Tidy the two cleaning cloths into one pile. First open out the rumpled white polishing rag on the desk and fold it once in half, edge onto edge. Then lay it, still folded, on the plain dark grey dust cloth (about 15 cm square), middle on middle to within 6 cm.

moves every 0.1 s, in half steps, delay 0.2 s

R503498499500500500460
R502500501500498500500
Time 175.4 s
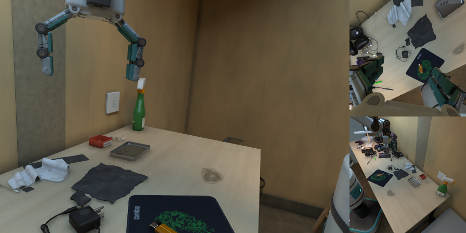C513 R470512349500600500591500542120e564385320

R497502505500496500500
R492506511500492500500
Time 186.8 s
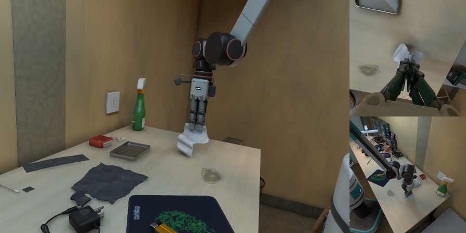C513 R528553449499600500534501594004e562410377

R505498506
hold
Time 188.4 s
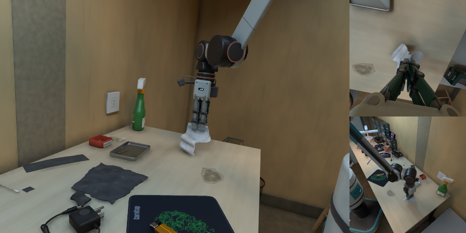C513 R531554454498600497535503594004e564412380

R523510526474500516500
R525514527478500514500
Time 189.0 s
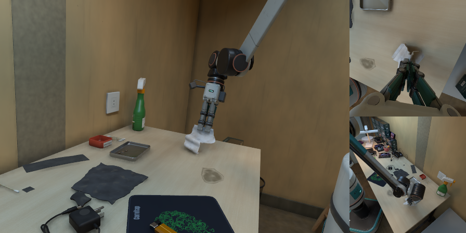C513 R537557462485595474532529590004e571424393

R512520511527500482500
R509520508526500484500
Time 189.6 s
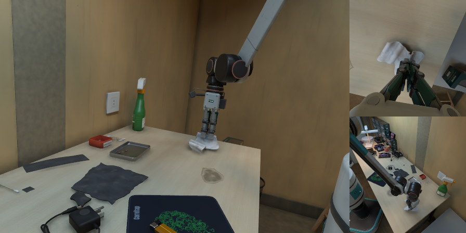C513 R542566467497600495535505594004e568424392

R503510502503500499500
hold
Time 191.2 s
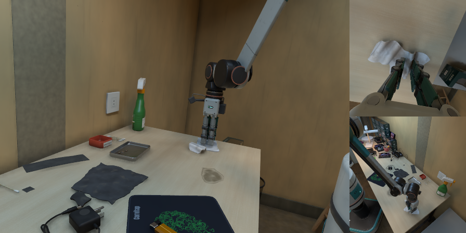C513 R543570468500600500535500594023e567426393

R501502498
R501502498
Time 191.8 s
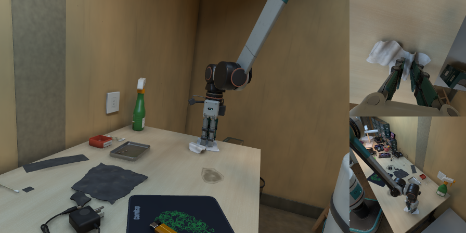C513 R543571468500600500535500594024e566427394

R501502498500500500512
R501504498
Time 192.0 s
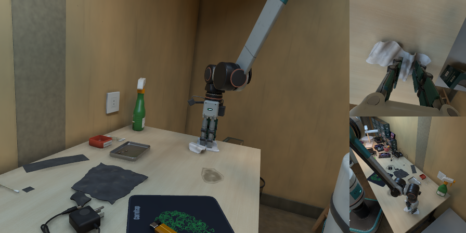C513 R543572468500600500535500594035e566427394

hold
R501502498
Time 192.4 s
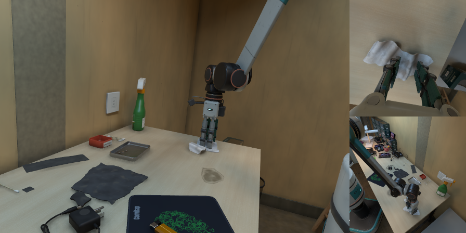C513 R543572468500600500535500594047e566427394

hold
hold
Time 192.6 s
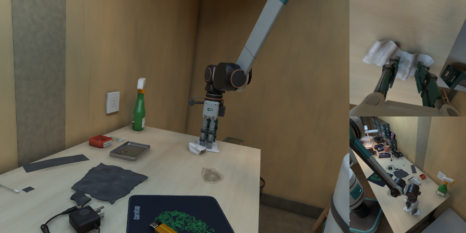C513 R543572468500600500535500594057e566427394

R501502498500500500512
R501504498
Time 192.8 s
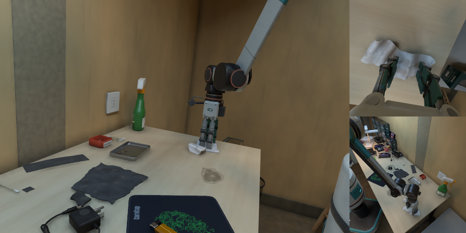C513 R543572468500600500535500594058e566427394

R500504500
hold
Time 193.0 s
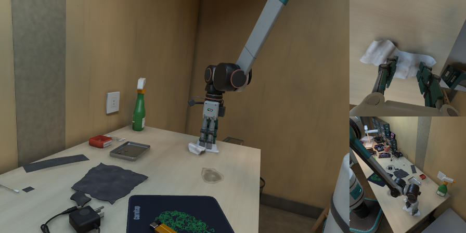C513 R543572468500600500535500594061e566428394

hold
R501492498
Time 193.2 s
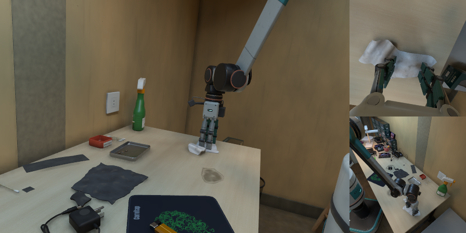C513 R543573468500600500535500594070e566428394

R501486498
R497478493500504500500
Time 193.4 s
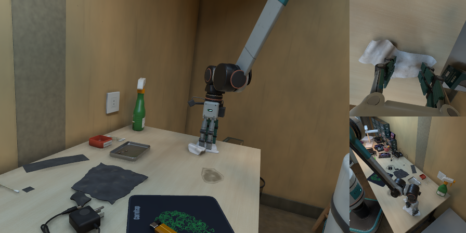C513 R543573468500600500535500594070e566428394

R494472488500510500485
R488474479500516500500
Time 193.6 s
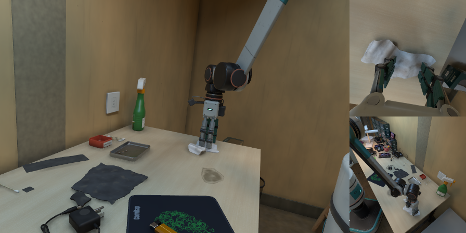C513 R543572468500600500535500594070e566427394

R483480471502522501500
R479488464502530501500
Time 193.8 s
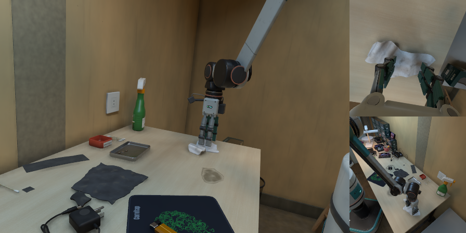C513 R542569467500600500538500592070e566425392

R476494461500534500500
R476500461498532499500
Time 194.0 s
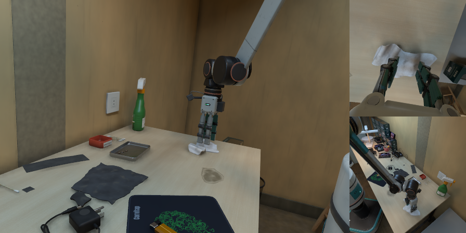C513 R540567464500600500546500589055e566422390

R477502462500530500500
R482508470500526500500
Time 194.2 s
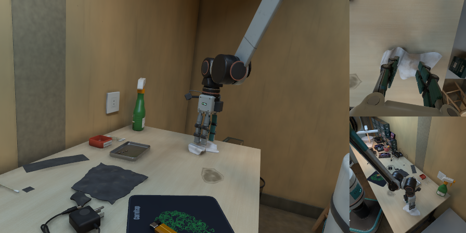C513 R537566460500600500557500582055e564421388

R489514478499518502500
R494520488499510502500
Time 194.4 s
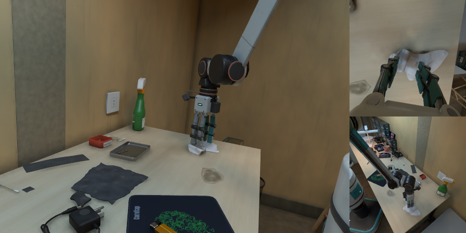C513 R535567456500600500566500575055e562420387

R497520493
R499514497500502500500
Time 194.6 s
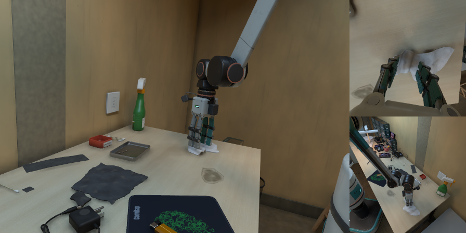C513 R533569453500600500572500569055e561420387

R501508498500500500512
R501504498
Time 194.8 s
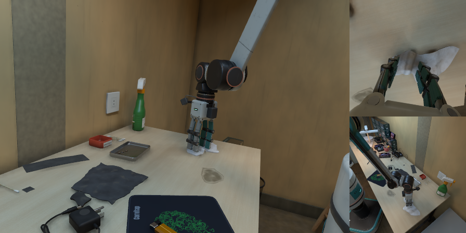C513 R533571452500600500573500568055e560422388

R501506498500500500523
R501506498
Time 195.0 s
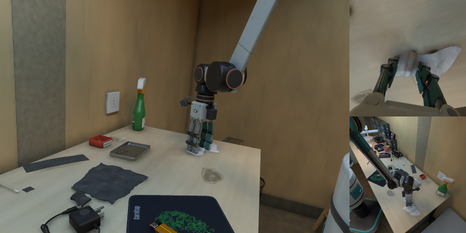C513 R533572452500600500573500568055e560423388

R503504499500500500512
R503506499
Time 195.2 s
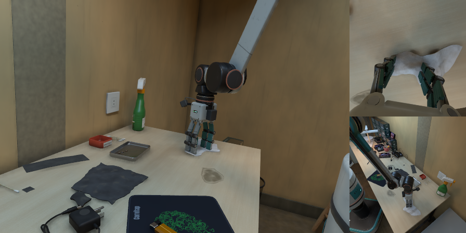C513 R533573452500600500573500568078e560423389

R501506498
hold
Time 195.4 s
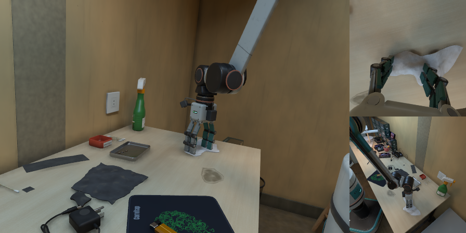C513 R533573452500600500573500568088e560424389

hold
R501496498
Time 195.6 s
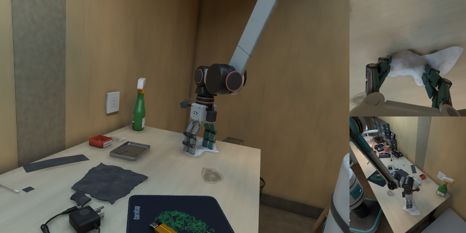C513 R533574452500600500573500568091e560424389

R501488498500498500500
R498472496500494500500
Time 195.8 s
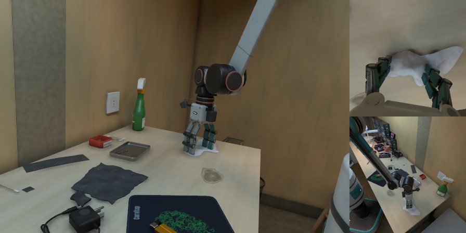C513 R533574452500600500573500568091e559424389

R497456493500488500500
R494442488500480500500
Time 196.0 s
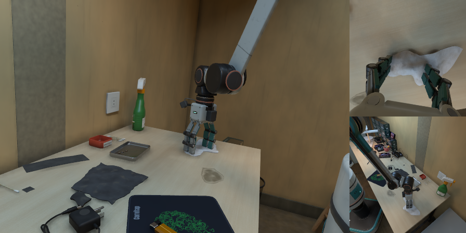C513 R533573452500600500573500568090e560423389

R492436487500474500500
R489440488502472501500
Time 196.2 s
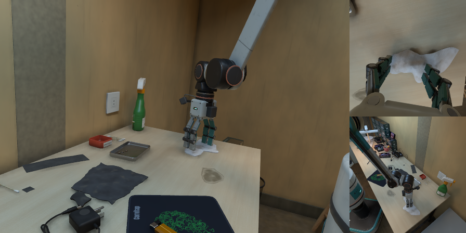C513 R532569452500600500570500572090e560420386

R491448489502474501500
R492460490500480500500
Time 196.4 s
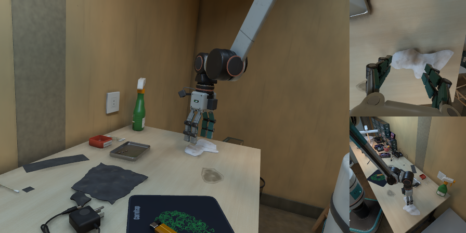C513 R531562450500600500562500578090e561415382

R496474492500488500500
R499488497500494500500
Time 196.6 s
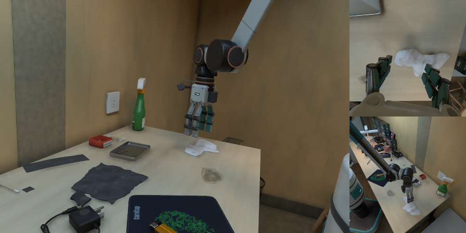C513 R530556449500600500554500584090e562411378

hold
hold
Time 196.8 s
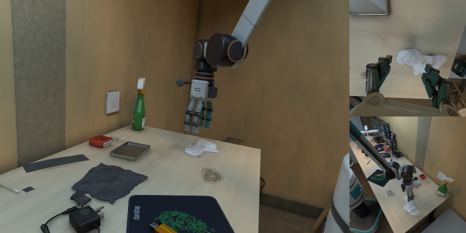C513 R529553448500600500550500587090e562409376

hold
R499502494499500502460
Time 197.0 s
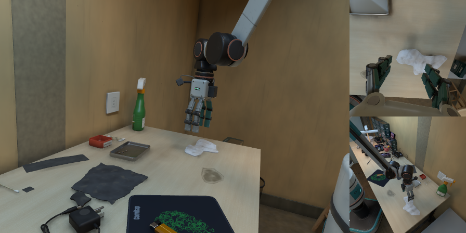C513 R529553448500600500549500587090e562409376

R497506493499502502460
R495514489500504500460
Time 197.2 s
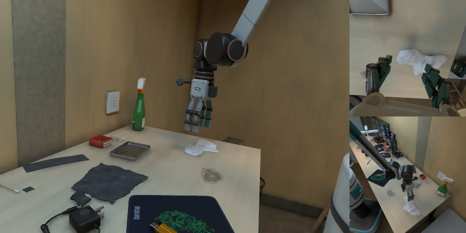C513 R529553448500600500549500587090e562409376

R491520484500504500460
R489526480500504500460
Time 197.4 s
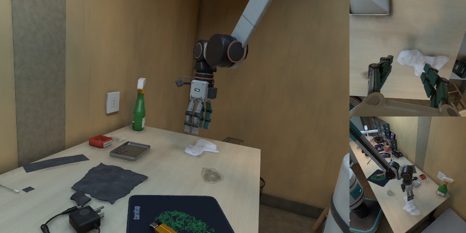C513 R528554447500600500550501587076e562410377

R489530478500504500473
R488532479500504500500
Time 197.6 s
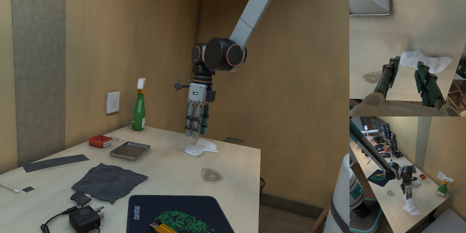C513 R527557446500600500551500586050e561411377

R490534483500504500500
R495536489
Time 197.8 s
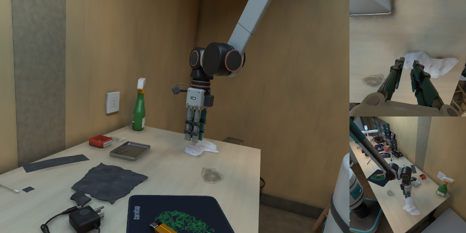C513 R526561443500600500552500585022e559413378

R499534494500502500500
R501528496
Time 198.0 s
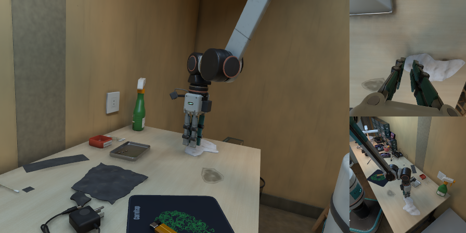C513 R525565442500600500554500584022e557415380

R501522498
R501514498
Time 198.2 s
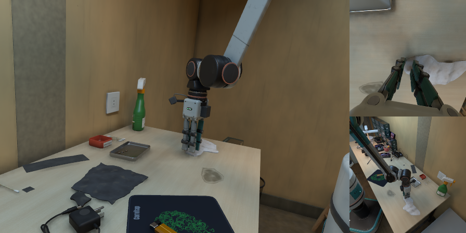C513 R524569441500600500554500584022e556418382

R501506498500500500478
R501502498
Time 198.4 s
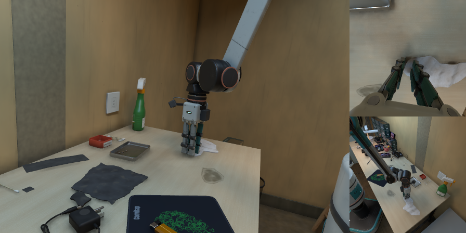C513 R524572441500600500554500584022e555420383

R503504499
hold
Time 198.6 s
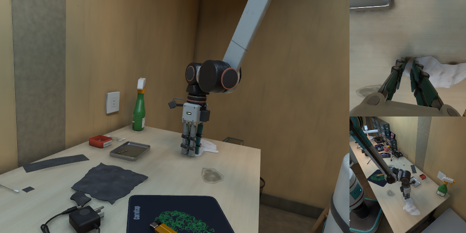C513 R524572441500600500554500584022e554420384

R501502498
hold
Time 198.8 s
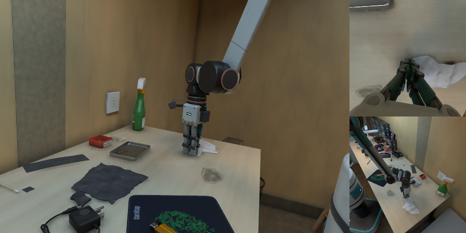C513 R524572441500600500554500584003e554421384

hold
R502496501
R504488505
R506474509499498502500
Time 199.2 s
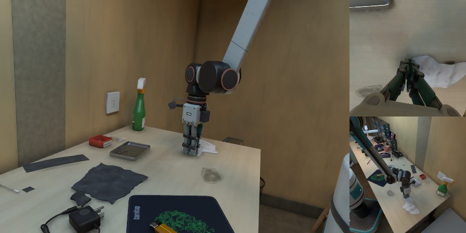C513 R524572441500600500554500584003e554421384

R510462514498496503500
R514454522495496504500
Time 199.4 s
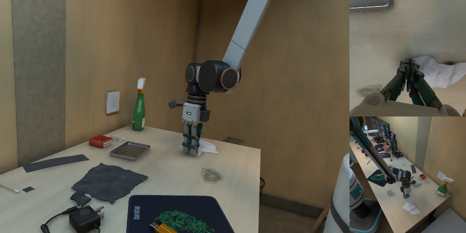C513 R524572442500600500554500584003e555420384

R517450531494496505500
R521454539490494508500
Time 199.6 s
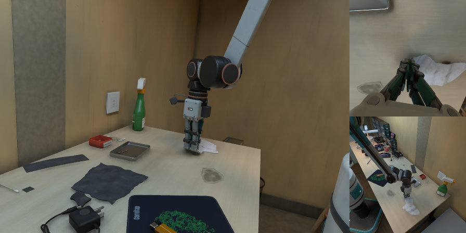C513 R525568443499600499553501585003e557418383

R526460547486492510500
R528468554484490513500
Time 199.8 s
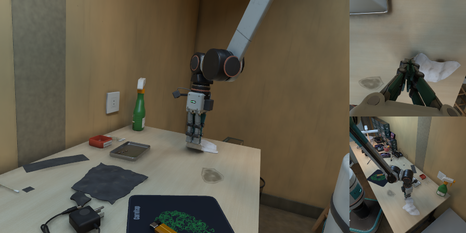C513 R527562447498600496551504586003e560416382

R530478555483490515500
R529490557481490514500
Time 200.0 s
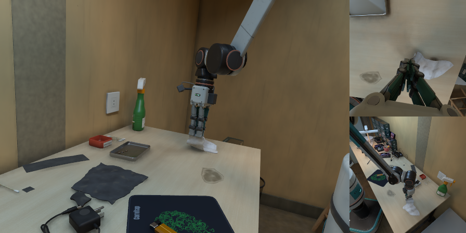C513 R529558452494599491549511587003e563416383

R529500557481490514500
R529508557481492514500
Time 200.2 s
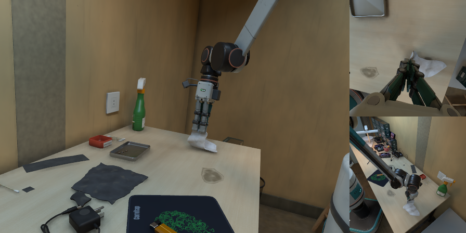C513 R533556458490598483544520587003e567418387

R528516554483492515500
R526522550484492513500
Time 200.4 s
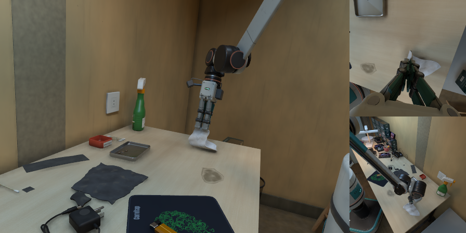C513 R536556465485596475540529587003e570424393

R522526545486492513500
R519528540488494511500
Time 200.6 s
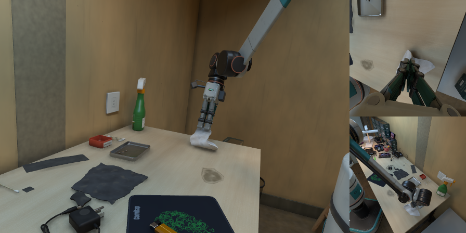C513 R539558471481593468535537586003e572432399

R518526537489496509500
R517526531493496507500
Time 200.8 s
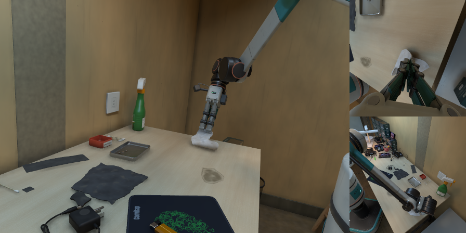C513 R541561477478590462530544585003e574440404

R513524526495496507500
R511520522497496505500
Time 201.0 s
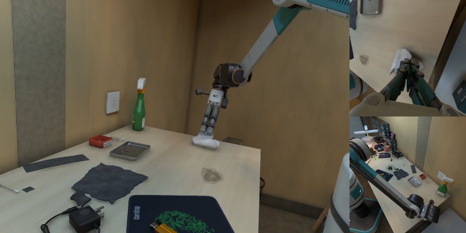C513 R543564481476587457527549583003e576449408

R510516517498496503500
R505510511
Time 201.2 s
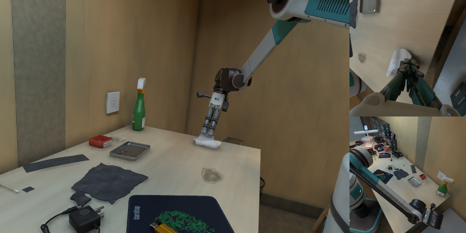C513 R545567484474585455525551582003e577456410

R501506506
R502500501
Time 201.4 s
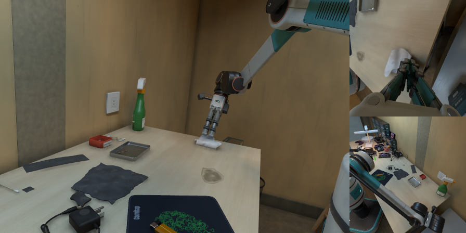C513 R546569487474584453523553582003e578461412

hold
hold
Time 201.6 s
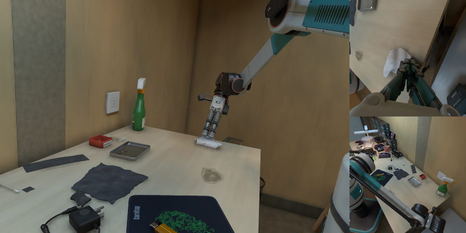C513 R546570487474584453522553582003e578463412

R498498499499500502500
hold
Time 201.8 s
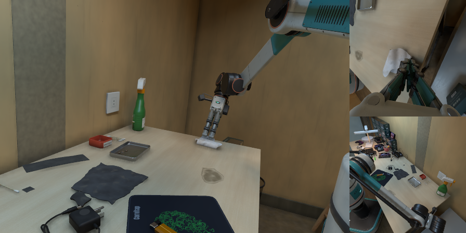C513 R546570488474584453522552582003e578462412

hold
R499494494500500500518
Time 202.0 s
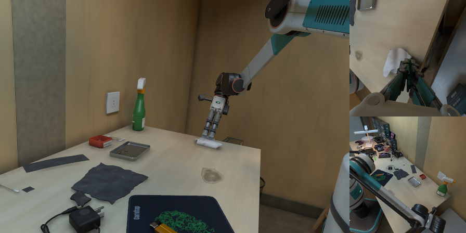C513 R546570488473584453522553582003e578463412

R498490492
R499486494
